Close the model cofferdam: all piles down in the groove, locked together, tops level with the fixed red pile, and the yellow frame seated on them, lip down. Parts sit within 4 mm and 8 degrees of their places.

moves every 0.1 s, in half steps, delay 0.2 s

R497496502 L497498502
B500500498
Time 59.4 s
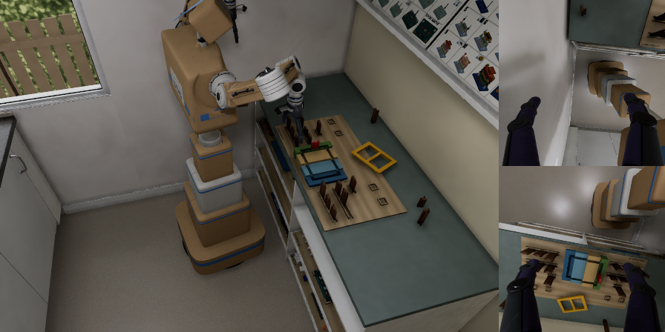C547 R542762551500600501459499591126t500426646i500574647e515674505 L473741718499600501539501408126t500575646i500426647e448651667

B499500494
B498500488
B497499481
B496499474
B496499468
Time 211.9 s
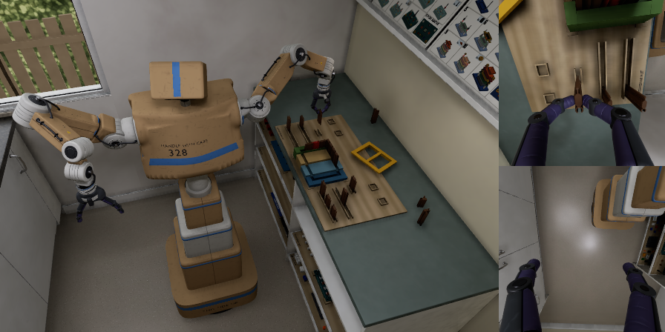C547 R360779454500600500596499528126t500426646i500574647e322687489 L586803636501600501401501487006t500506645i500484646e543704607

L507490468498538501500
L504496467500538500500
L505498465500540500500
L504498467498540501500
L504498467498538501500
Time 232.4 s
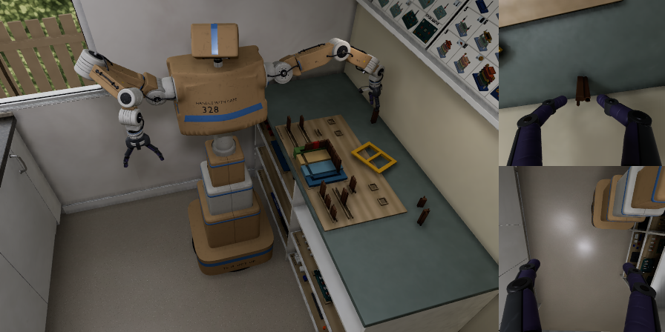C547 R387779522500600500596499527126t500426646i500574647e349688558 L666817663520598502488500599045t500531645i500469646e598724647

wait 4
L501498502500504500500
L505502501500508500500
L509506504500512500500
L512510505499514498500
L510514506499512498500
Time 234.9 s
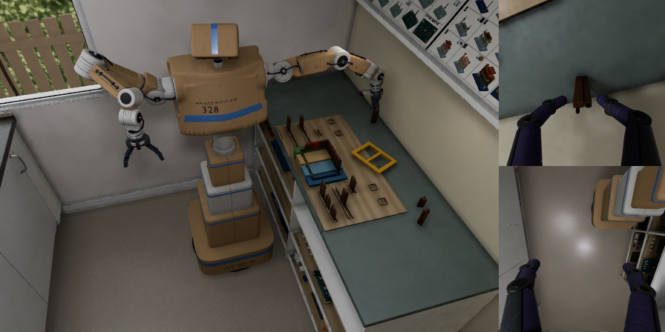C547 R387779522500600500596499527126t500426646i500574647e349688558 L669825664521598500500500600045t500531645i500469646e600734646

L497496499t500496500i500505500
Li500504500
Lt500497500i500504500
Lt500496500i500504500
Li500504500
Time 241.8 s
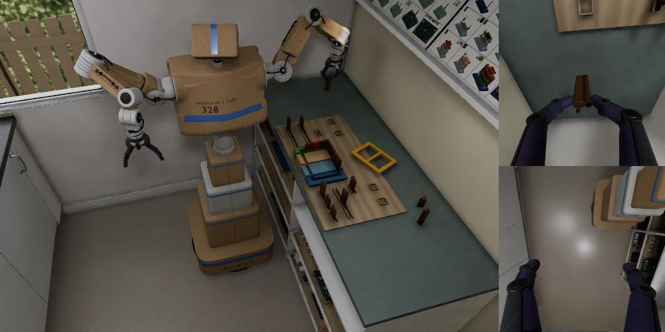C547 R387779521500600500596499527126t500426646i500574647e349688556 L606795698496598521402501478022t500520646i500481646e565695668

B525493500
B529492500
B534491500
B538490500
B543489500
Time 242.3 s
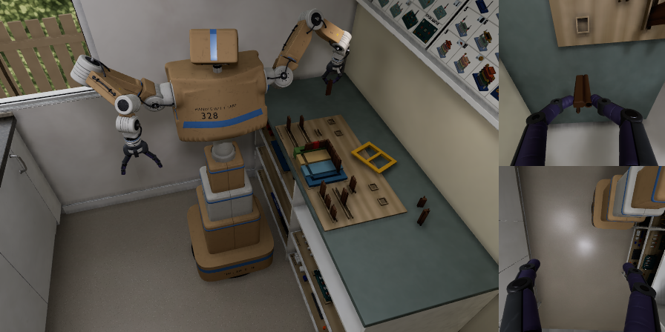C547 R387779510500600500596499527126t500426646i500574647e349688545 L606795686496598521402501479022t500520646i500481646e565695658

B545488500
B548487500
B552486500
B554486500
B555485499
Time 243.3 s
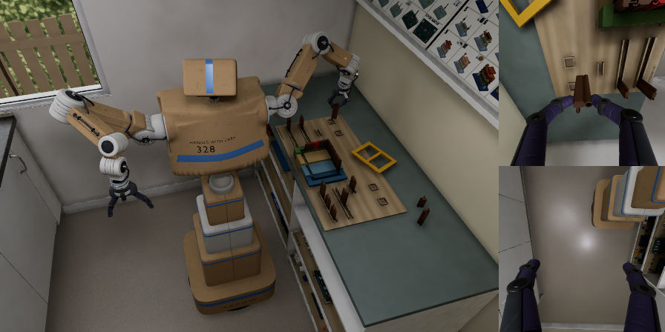C547 R387779453501600500596499527126t500426646i500574647e349688485 L606795629496598521402501479022t500520646i500481646e565695597

B556485500
B554486500
B553486500
B550487500
B547488500
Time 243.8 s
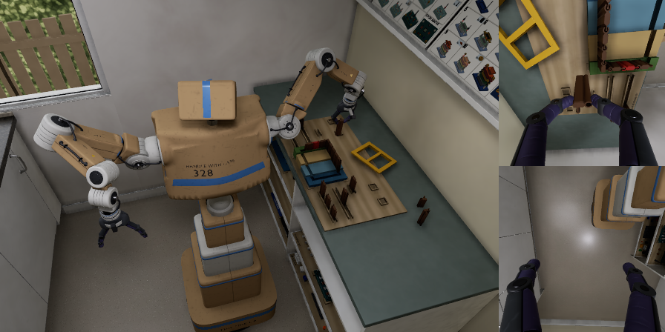C547 R386779424501600500596499527126t500426646i500574647e349688460 L606795600496598522402501479022t500520646i500481646e566695572

B545488500
B540489500
B537490500
B532491500
B528492500
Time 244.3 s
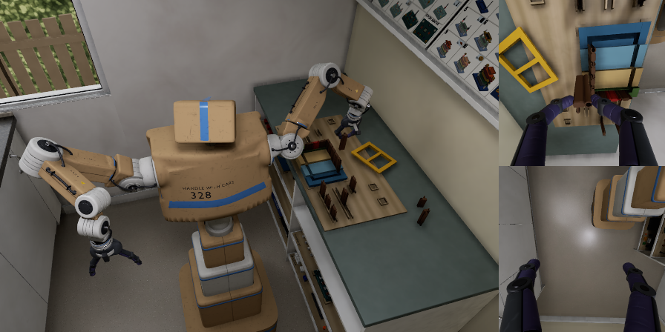C547 R387779399500600501596499527126t500426646i500574647e349688435 L606795575496598522402501479022t500520646i500481646e566695547

B523494500
B517496500
B513497500
B508498500
hold
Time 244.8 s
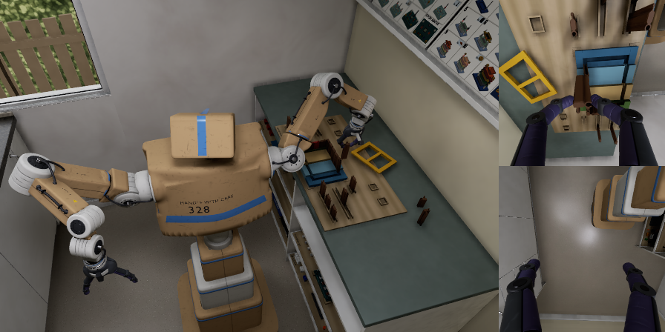C547 R386779384501600501596499527126t500426646i500574647e349688419 L606795560496598522402501479022t500520646i500481646e566695531

hold
hold
hold
hold
hold
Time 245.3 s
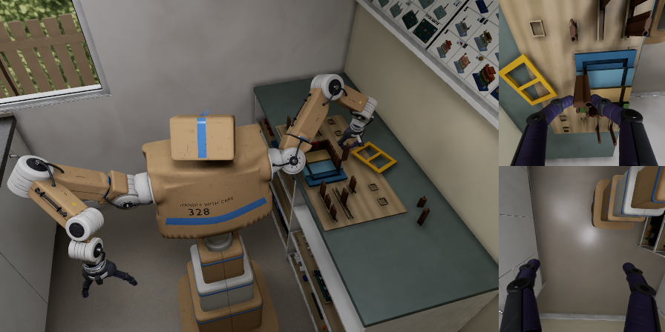C547 R387779383501600500596499527126t500426646i500574647e349688418 L606795559496598522402501479022t500520646i500481646e566695531

hold
hold
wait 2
L496498500e501494495
L492500502e504488486
L488500503e503484482
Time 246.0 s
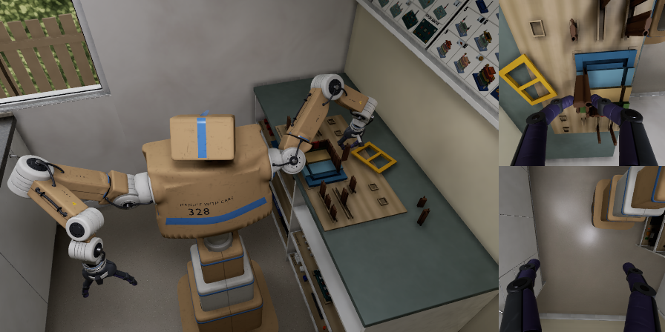C547 R387779383500600500596499527126t500426646i500574647e349688419 L606795559496598522402501479022t500520646i500481646e566695531

L483502503e503484482
L482502501e502484483
L483502503e502488487
L486500504
L490500503501498497500
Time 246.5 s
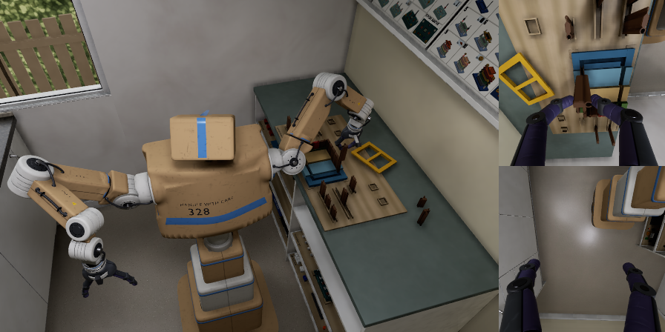C547 R387779383501600500596499527126t500426646i500574647e349688419 L603796559496598522402501479022t500520646i500481646e567691526

Le500496496
L498498501500500500500
hold
hold
hold
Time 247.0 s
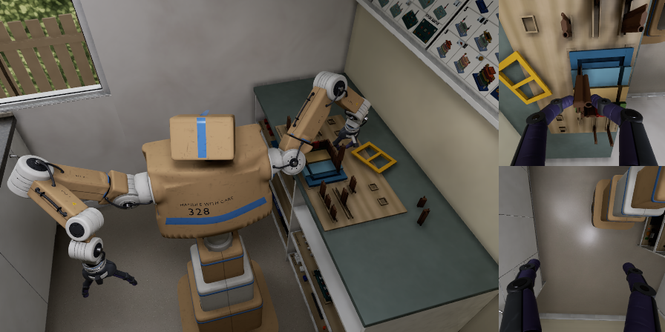C547 R386779383501600500596499527126t500426646i500574647e349688419 L601797560497598522402502478022t500520646i500481646e567690525

hold
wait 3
L498498497
L499498491
L501496490
L500496488
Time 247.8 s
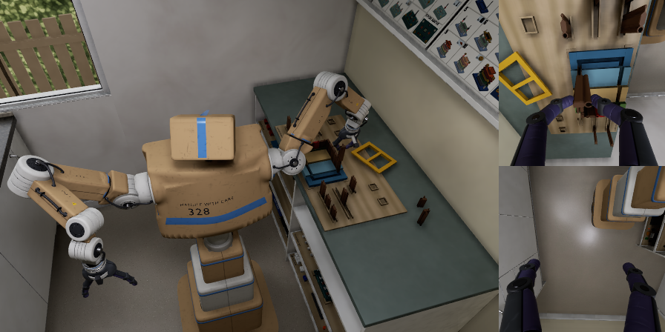C547 R387779383501600500596499527126t500426646i500574647e349688419 L601797559496598522402501478022t500520646i500481646e567690525

L500498488
L499498491
L500498496
hold
hold
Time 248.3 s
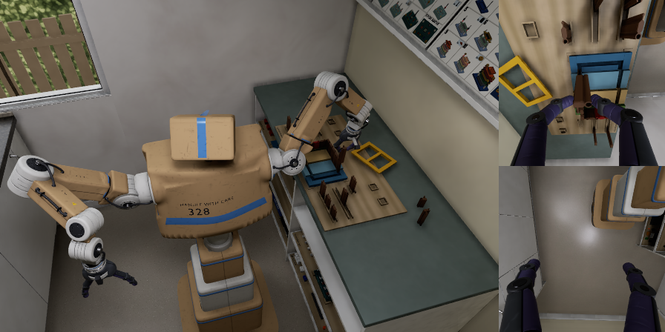C547 R387779383501600500596499527126t500426646i500574647e349688419 L602797556496597522402501478022t500520646i500481646e567689524

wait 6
L499498498502500499500
hold
L500498500
L498500501
L498502501
L500502500
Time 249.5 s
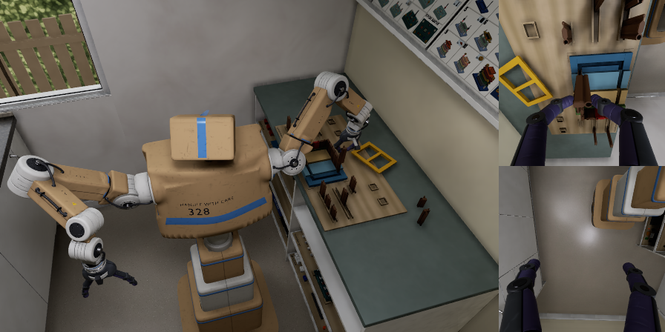C547 R387779383501600500596499527126t500426646i500574647e349688419 L602797556497597523402502478022t500520646i500481646e567689524

L500502500
L498504501
L498504501
L498504501
L497508499
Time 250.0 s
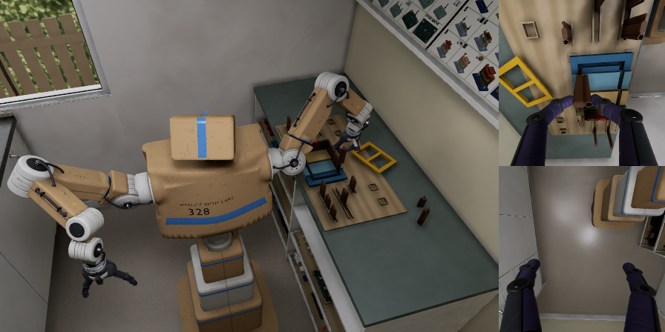C547 R387779383501600500596499527126t500426646i500574647e349688419 L602798556497597523402502478022t500520646i500481646e568690524

L497510499
L498510501
L498508501
L500508500
L500508500
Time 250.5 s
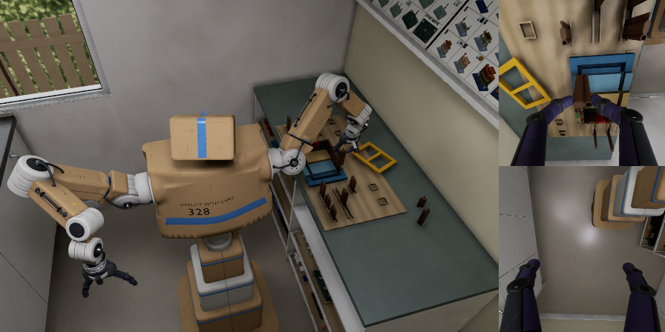C547 R387779383501600500596499527126t500426646i500574647e349688419 L602801556497597523402502478022t500520646i500481646e569692525

L498510501
L497510499
L497508499
L498508501
L498508501
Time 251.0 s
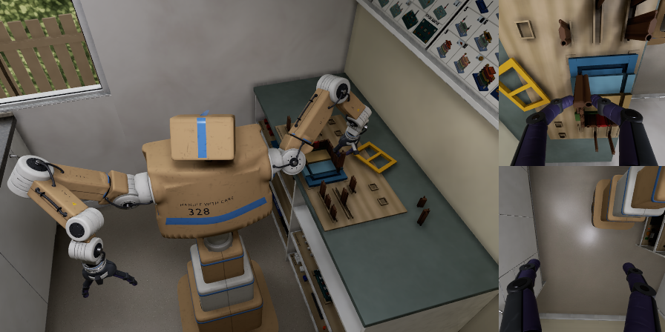C547 R387779383501600500596499527126t500426646i500574647e349688419 L602805556497597522402502478022t500520646i500481646e570694526

L500510500
L499510498i500513496
L498510501
L498508501
L498508501
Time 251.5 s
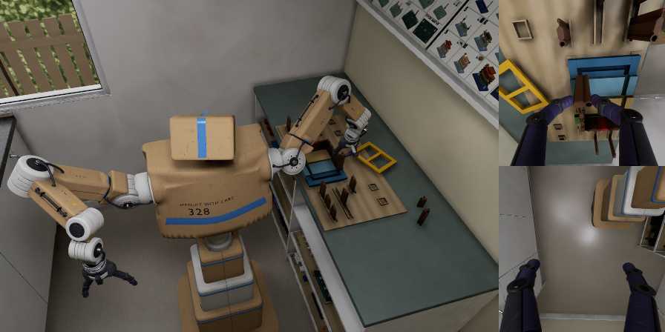C547 R387779383501600500596499527126t500426646i500574647e349688419 L602807556497597523402502478022t500520646i500481646e571696527

L498508501
L497508499
L497510499
L500510500
L500508500
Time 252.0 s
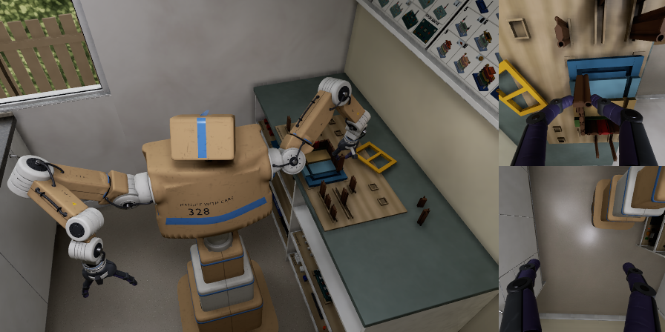C547 R387779383501600500596499527126t500426646i500574647e349688419 L602811556497597523402502478022t500520645i500481647e572698528

L498508501
L498508501
L498508501
L497508499
L497510499
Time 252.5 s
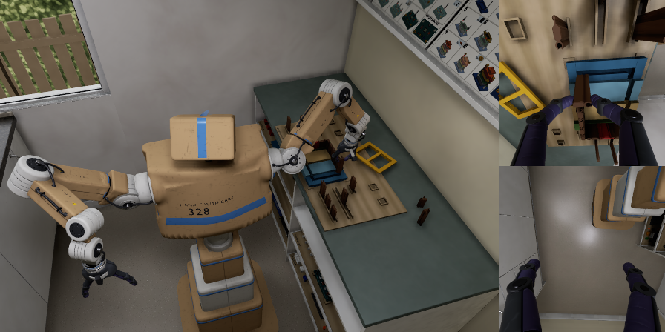C547 R387779383501600500596499527126t500426646i500574647e349688419 L602814556497597523402502478022t500520645i500481647e573700529

L498510501
L499508503
L498508501
L497508499
L499508498
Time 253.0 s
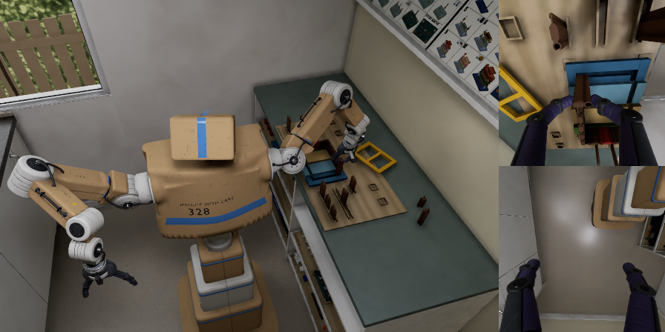C547 R387779383501600500596499527126t500426646i500574647e349688419 L602817556497597523402502478022t500520645i500481647e574702530

L500508500
L498508501
L498506501
L498504501
L498502501
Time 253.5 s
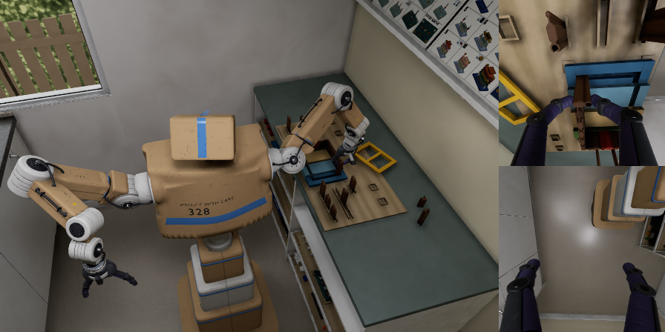C547 R387779383501600500596499527126t500426646i500574647e349688419 L602820556497597523402502478022t500520645i500481647e576704530

L498502501
hold
L499500498
L499500498
L497500499
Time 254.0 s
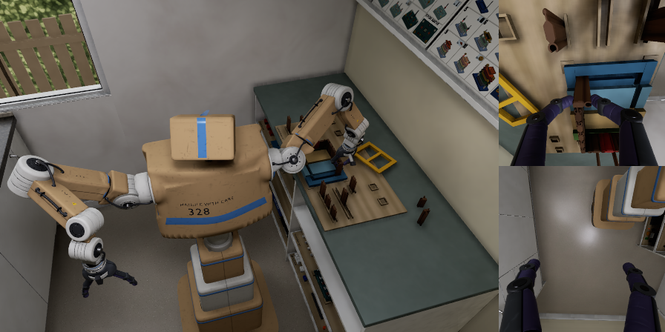C547 R387779383501600500596499527126t500426646i500574647e349688419 L602821556497597523402502478022t500520645i500481647e576706530

L498500501
hold
hold
Lt500492498i500512496
Lt500497499i500505498
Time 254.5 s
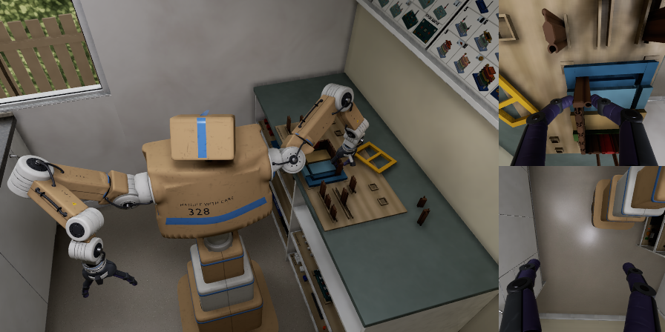C547 R387779383501600500596499527126t500426646i500574647e349688419 L602822556497597523402502478022t500520645i500481647e576706531

Lt500501500i500499500
Lt500503500i500497500
Lt500504500i500495500
Lt500508500i500492500
Lt500505500
Li500496500
hold
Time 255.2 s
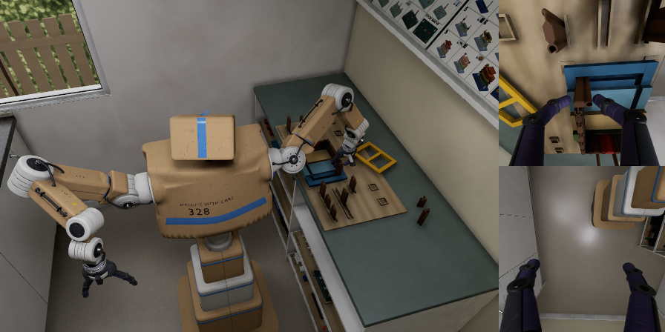C547 R387779383500600500596499527126t500426646i500574647e349688419 L602822556497597523402502478038t500528646i500473647e576706531

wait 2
L498492501
L498484501
L497474499
L497468499
L497464499
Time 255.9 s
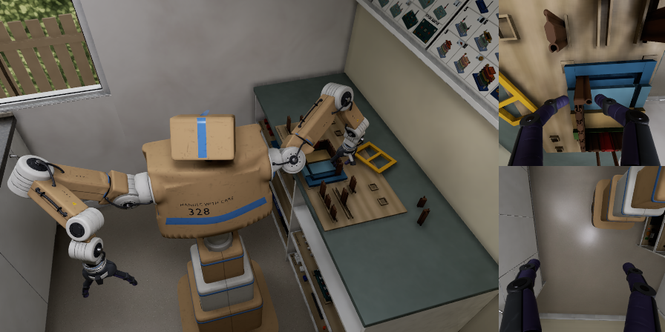C547 R387779383500600500596499527126t500426646i500574647e349688419 L602820556497597523402502478040t500528646i500472647e576705530

L497466499
L498476501
hold
hold
hold
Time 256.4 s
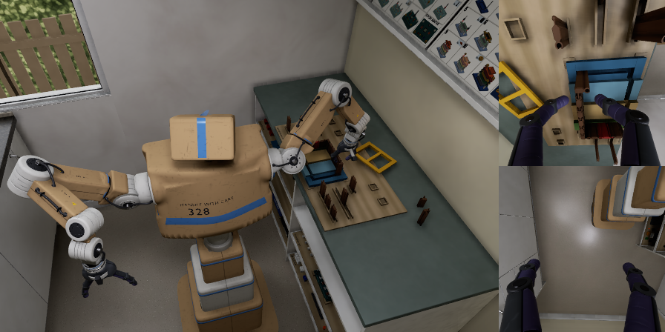C547 R386779383500600500596499527126t500426646i500574647e349688419 L602813556497597523402502478040t500528646i500472647e573699529

L498498497498510501500t500496501i500505500
L498496492498520501500
L497496488498528501500t500499500i500502500
L498498485498534501500t500493498i500511497
L498498485498538501500t500499500i500501500
L497496483496540500500
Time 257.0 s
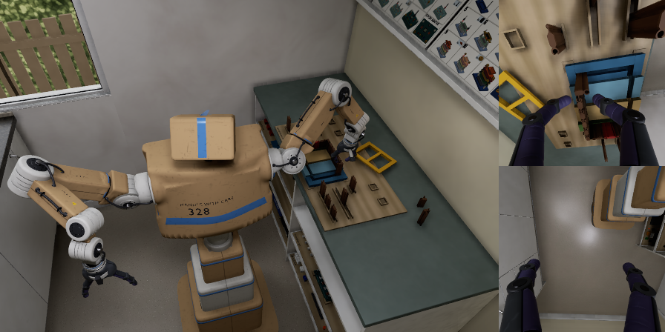C547 R387779383500600500596499527126t500426646i500574647e349688419 L602813555499598522400501490032t500525646i500476647e572698528

L497496483496538500500e498488489
L497498483497538502500t500501500e510486478
L497498483498538501500
L499498482496538500500e508488482
L498498485496538500500e512490477
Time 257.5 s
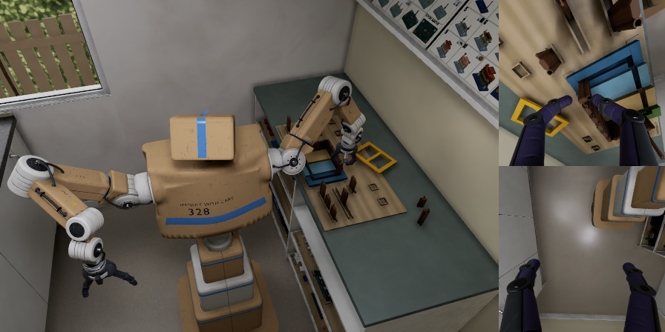C547 R386779383501600500596499527126t500426646i500574647e349688419 L602813551505598519403500525030t500524646i500477647e572695526

L498498485497540502500
L498496485498538501500
L498496485498538501500
L498498485497538502500
L498498485497538502500
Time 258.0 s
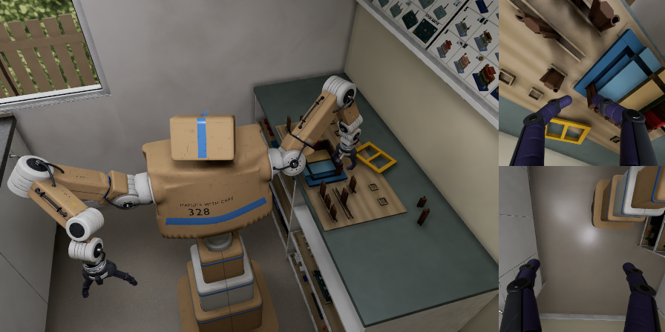C547 R387779383500600500596499527126t500426646i500574647e349688419 L602813546510599514418500558030t500524646i500477647e574693522

L498498485499538503500
L500498484499538503500
L499500482498538504500
L499498482497538502500
L498498485498538501500
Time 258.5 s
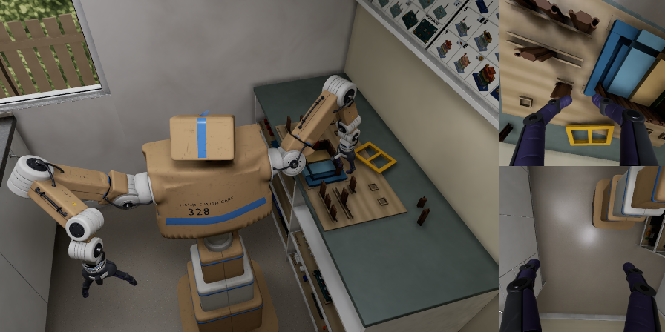C547 R387779383501600500596499527126t500426646i500574647e349688419 L603813542511599509443499582030t500524646i500477647e574692520

L500496484499538503500
L500498484499538503500
L500498484499538503500
L498498485499538503500
L498496485499538503500
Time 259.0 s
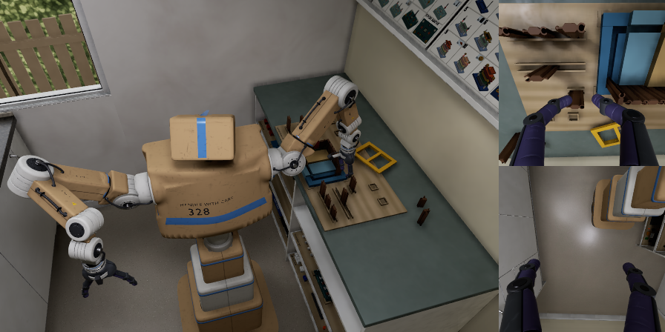C547 R387779383501600500596499527126t500426646i500574647e349688419 L603813537511599503476499597030t500524646i500477647e575692519

L497496483499538503500
L499498482499538503500
L499500482500538504500
L498498485502538503500
L500498484501538502500
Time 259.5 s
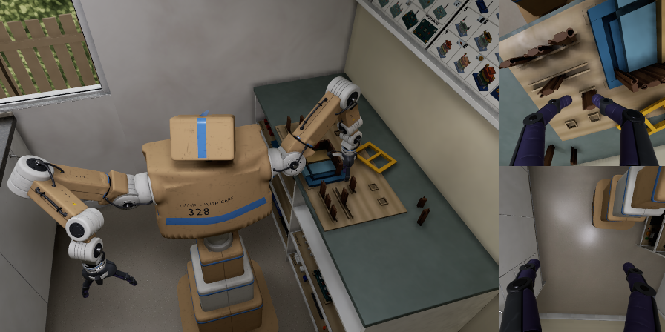C547 R387779383501600500596499527126t500426646i500574647e349688419 L604813533509600499511500599030t500524646i500477647e577691516

L500498484501538502500
L498498485501538502500
L498496485501538502500
L498498485501538502500
L498498485502538503500
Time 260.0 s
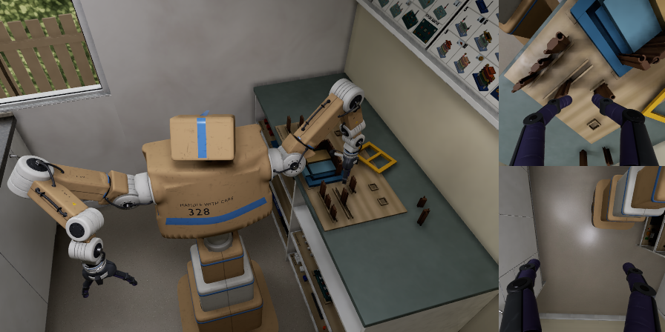C547 R387779383501600500596499527126t500426646i500574647e349688419 L604813528506600498545499589030t500524646i500477647e579691513

L497498483502538503500
L497498483501538502500
L500498484501538502500
L500498484501538502500
L498498485501538502500
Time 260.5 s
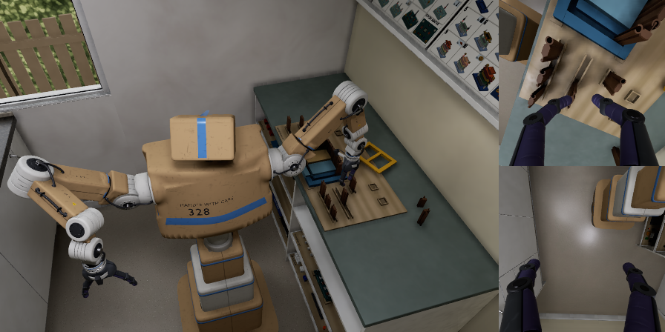C547 R387779383500600500596499527126t500426646i500574647e349688419 L604813523503600498575499566030t500524646i500477647e581691508

L498498485501538502500
L500500484501538502500
L500504484501536502500
L497510488501528502500
L497512495501516502500
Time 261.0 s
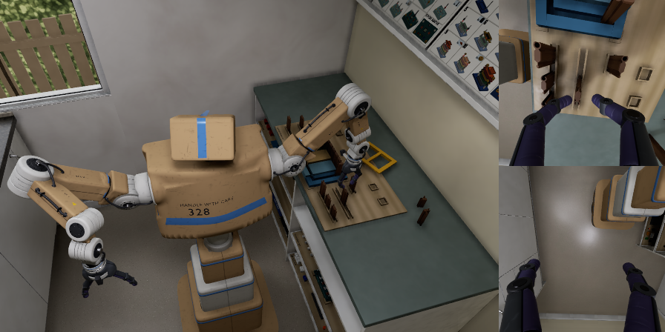C547 R387779383500600500596499527126t500426646i500574647e349688419 L604813518500600499594500535030t500524646i500477647e584691504

L499508498500508500500
hold
hold
hold
hold
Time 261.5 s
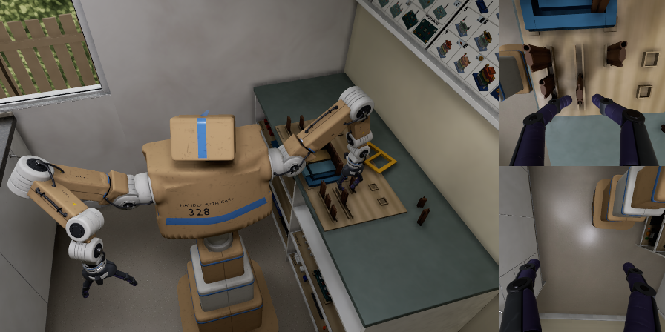C547 R387779383501600500596499527126t500426646i500574647e349688419 L604816516499600500597501524030t500524646i500477647e585692503

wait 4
L495502503
L493508504500498500500
L493514504
L496518505
L498518504
L499516503
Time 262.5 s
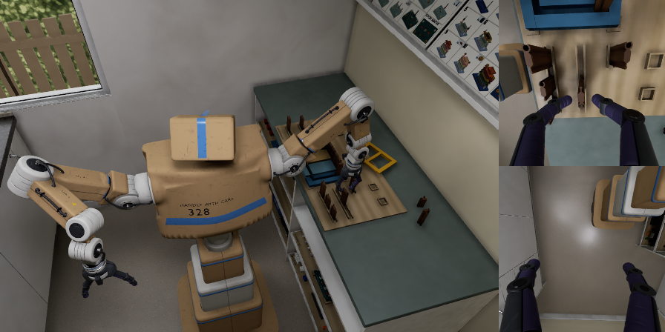C547 R387779383501600501596499527126t500426646i500574647e349688419 L603818516499600500597501525030t500524646i500477647e586694504

L499512503
L498506501
hold
hold
L498498501
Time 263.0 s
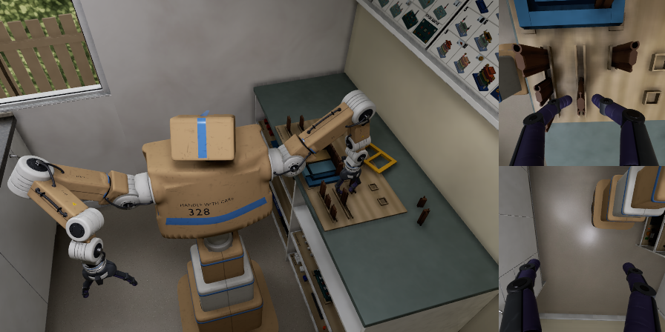C547 R387779383501600500596499527126t500426646i500574647e349688419 L604822517499600500597501525030t500524646i500477647e588698505

hold
Lt500495500i500505500
hold
Lt500495500i500505500
Lt500495500i500505500
Lt500495500i500505500
Lt500495500i500505500
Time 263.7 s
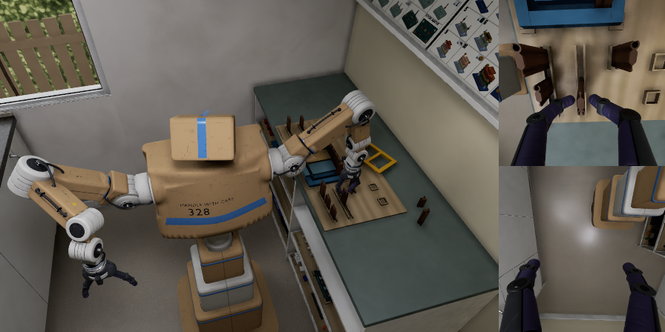C547 R387779383500600500596499527126t500426646i500574647e349688419 L604822517499600500597501525020t500518646i500482647e588698505

Lt500495500i500505500
Lt500495500i500505500
Lt500499499i500502499
Lt500492496i500513494
Lt500485492i500524487
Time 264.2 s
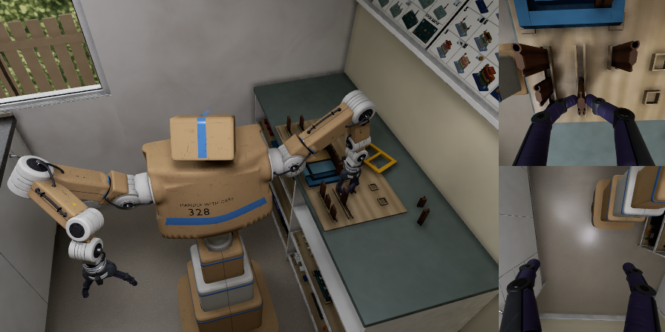C547 R387779383500600500596499527126t500426646i500574647e349688419 L604822517499600500597501525009t500512647i500487647e588698505

Lt500479489i500530482
Li500529484
hold
Lt500481490
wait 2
L498476501
L498452501
L498426501
